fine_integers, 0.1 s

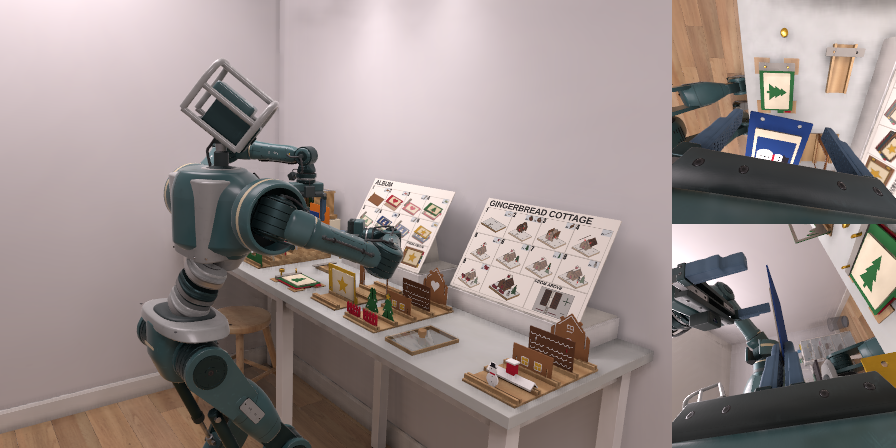R 419 55 191, -63 78 0, 1 0 -100, 5. L 422 177 225, 0 0 -100, 97 -25 0, 110. Base. Camera -619 -1310 574, 61 77 -20, 79 -61 3
41871,5540,19050,-15082,-5338,5251,466,42228,17746,22501,-24821,-19249,-58,11000,0,0,0

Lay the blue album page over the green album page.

42431,7775,19096,-15018,-5217,5218,0,42225,17749,22495,-24824,-19252,-52,11000,-13,-14,-5
